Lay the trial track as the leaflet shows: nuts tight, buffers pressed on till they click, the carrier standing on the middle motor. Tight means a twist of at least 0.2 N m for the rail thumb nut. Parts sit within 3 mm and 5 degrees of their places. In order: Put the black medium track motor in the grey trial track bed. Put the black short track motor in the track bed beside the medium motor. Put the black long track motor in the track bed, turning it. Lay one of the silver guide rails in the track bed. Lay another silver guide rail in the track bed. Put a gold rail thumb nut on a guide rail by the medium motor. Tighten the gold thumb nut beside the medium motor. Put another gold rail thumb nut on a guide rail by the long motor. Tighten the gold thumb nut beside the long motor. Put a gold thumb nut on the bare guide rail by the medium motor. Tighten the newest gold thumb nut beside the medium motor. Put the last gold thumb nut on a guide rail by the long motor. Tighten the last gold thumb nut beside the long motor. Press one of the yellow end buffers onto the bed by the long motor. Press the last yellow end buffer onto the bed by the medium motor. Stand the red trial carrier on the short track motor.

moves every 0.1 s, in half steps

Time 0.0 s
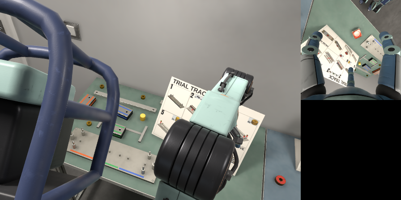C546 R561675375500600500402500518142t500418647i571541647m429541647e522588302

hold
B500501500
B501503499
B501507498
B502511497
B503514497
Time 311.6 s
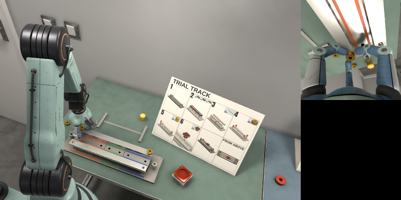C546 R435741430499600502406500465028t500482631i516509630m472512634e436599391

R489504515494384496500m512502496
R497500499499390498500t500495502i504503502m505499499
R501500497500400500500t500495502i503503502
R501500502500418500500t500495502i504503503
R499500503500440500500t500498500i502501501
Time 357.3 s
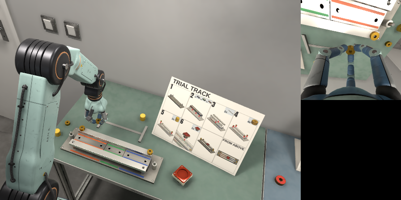C546 R454728433500600500420500560019t500482646i515508647m486508646e440602375

R540498461500482500500
R540498461500480500500
R540500461499482498500
R542500460499482498500
R544500459498480501500
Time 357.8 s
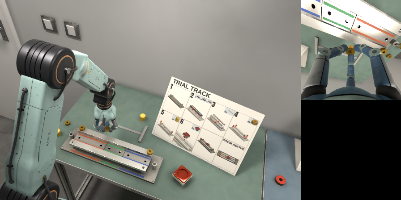C546 R465728423500600501411500545019t500482646i515509647m485508646e444599369

R544500459498480501500
R542500460499482498500
R542500460499482498500
R542500458499480498500
R542502458500480500500
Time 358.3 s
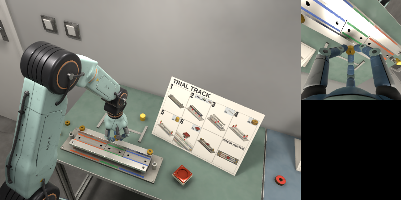C546 R477728411500600500404500527019t500482646i515509647m485508646e448597364

R542502460500482500500
R544502459499482498500
R542500460499480498500
R540500461499480498500
R542500460499482498500
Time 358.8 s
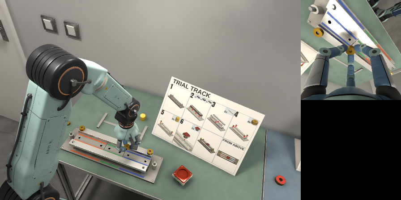C546 R488728400500600500400500509019t500482646i515509647m485508646e453597360

R542500460500482500500
R542500460498482501500
R542502460497482499500
R539506463499484498500
R536510467499490498500
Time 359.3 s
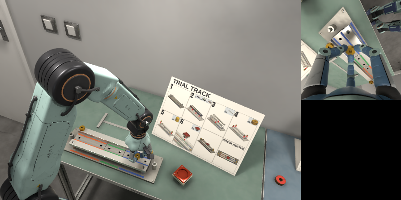C546 R500729390500600500400500493019t500482646i515509647m485508646e458597357

R530516473499494498500
R521518481500498500500
R514516486
R510514492
R505508496499500498500
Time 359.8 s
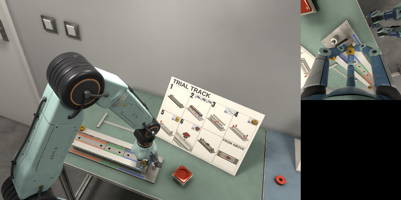C546 R505733385500600500400500490019t500482646i515509647m485508646e463599357

Ri491493495m508495497
R500500500
hold
hold
R499500498
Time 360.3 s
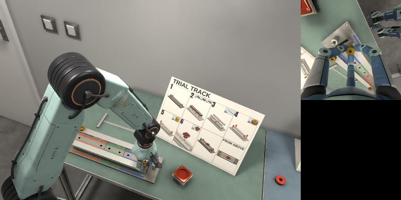C546 R506733385501600500400501490019t500482646i515508647m485508647e463600357

R499500496
R499502496
hold
R500504500
hold
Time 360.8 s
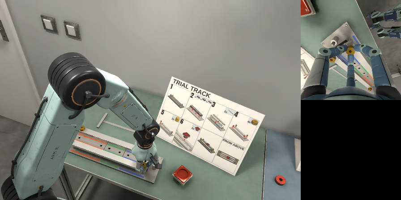C546 R505734384501600500400501490019t500482646i515508647m485508647e464600357

R500502500
R499502498
R499504498
R500504500
R500504500
